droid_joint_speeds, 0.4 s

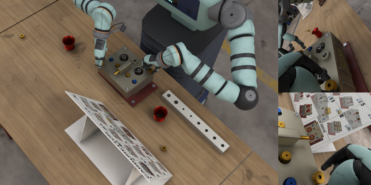R joints 50 44 -36 126 77 -107 75, 461 -99 923, 0 0 -100, 89 46 0, 20, tips 12 16 104, 13 62 105, 5 36 62. L joints 56 56 -47 136 92 -80 34, 354 68 925, 0 0 -100, -29 96 0, 12, tips 13 -20 104, 14 -53 106, 5 -38 57. Torso joints 220. Base. Camera 1057 512 2143, -42 -29 -86, -65 76 6

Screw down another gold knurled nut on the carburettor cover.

[0.00, 0.00, 0.00, 0.00, 0.00, 0.00, 0.00, 0.74, 0.000, 0.000, 0.000, 0.000, 0.000, 0.000, 0.000, 0.000, 0.000, 0.00, 0.00, 0.00, 0.00, 0.00, 0.00, 0.00, 1.00, -0.006, -0.028, -0.007, 0.006, 0.029, -0.007, 0.000, 0.000, 0.000, 0.000, 0.000, 0.000, 0.000]
